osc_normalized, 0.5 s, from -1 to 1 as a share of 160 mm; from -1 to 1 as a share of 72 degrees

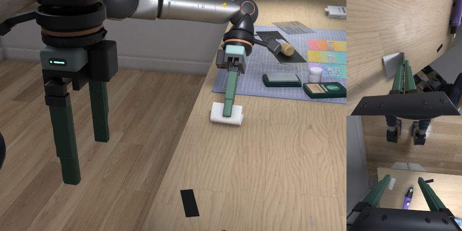R 347 -2 950, 0 0 -100, 0 100 0, 80. L 468 444 788, -4 -61 -79, -5 -79 61, 2. Camera 548 -410 1231, -20 86 -47, 97 23 -1

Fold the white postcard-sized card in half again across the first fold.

[0.000, 0.000, 0.000, 0.000, 0.000, 0.000, -1.00, -0.019, 0.050, 0.008, -0.091, -0.003, 0.180, 0.99]
